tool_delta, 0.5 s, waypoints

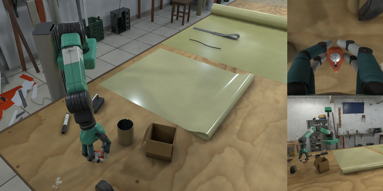R -164 740 578, 22 96 -16, -63 1 -78, 8, tips 18 -12 146, 18 12 146, -18 26 150, -18 -26 150. Camera 798, 1 60 80, 100 -1 0

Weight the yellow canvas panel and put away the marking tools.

R598400415524525468499t500499500i500500500m500490498r500510498
